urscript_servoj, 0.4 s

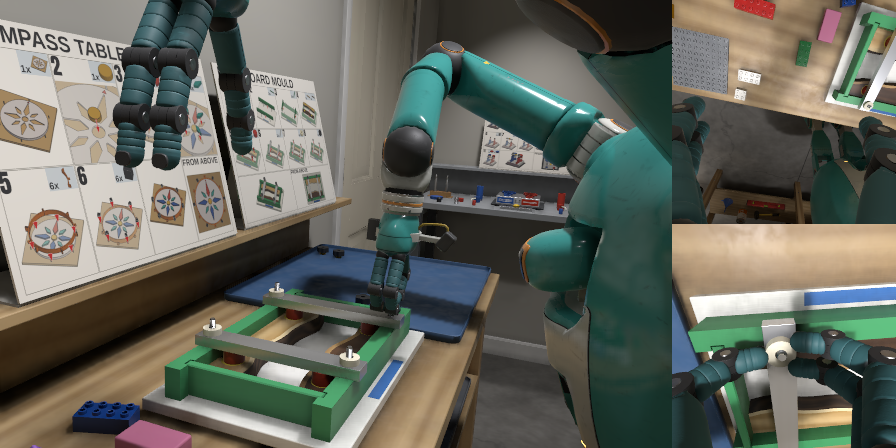R joints 127 53 -107 125 102 -57 10, 365 -71 943, 4 5 -100, 17 98 6, 15, tips 0 -21 130, 12 13 131, -12 10 131. L joints 116 79 -67 83 -71 116 -54, 470 337 1199, 0 0 -100, 0 -100 0, 126, tips 0 75 145, 12 -74 147, -12 -74 147. Torso joints 457. Base. Camera 298 702 1218, 19 -96 -19, -98 -20 5
servoj([2.2157, 0.9292, -1.8672, 2.1776, 1.7743, -1.0029, 0.1668]) # right
rq_move(224) # right
set_thumb([0.000, -0.021, 0.130]) # right
set_index([0.012, 0.013, 0.131]) # right
set_middle([-0.012, 0.010, 0.131]) # right
servoj([2.0326, 1.3852, -1.1701, 1.4551, -1.2413, 2.0162, -0.9448]) # left
rq_move(0) # left
set_thumb([0.000, 0.075, 0.145]) # left
set_index([0.012, -0.074, 0.147]) # left
set_middle([-0.012, -0.074, 0.147]) # left
set_torso([0.457])
set_base([0.000, 0.000, 0.0000])

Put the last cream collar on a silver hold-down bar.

servoj([2.2184, 0.9319, -1.8627, 2.1780, 1.7794, -1.0079, 0.1647]) # right
rq_move(254) # right
set_thumb([0.000, -0.016, 0.128]) # right
set_index([0.012, 0.007, 0.128]) # right
set_middle([-0.012, 0.006, 0.129]) # right
set_base([0.000, 0.000, -0.0001])
